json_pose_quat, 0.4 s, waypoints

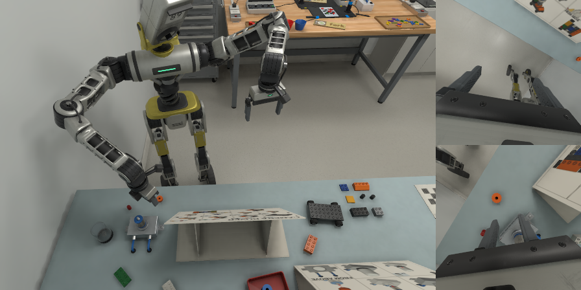R 539 -174 101, 2 9 -100, 78 62 7, 42. L 446 300 344, 0 0 -100, 0 -100 0, 110. Base. Camera 1025 -32 958, -61 17 -77, 28 96 -1
{"right": {"position": [0.539, -0.174, 0.101], "rotation": [0.012, -0.432, -0.901, -0.043], "gripper": 0.042}, "left": {"position": [0.446, 0.300, 0.344], "rotation": [0.000, -1.000, 0.000, 0.000], "gripper": 0.110}, "base": [0.000, 0.000, 0.000]}

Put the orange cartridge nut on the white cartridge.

{"right": {"position": [0.498, -0.153, 0.058], "rotation": [0.001, -0.169, -0.986, -0.004]}}
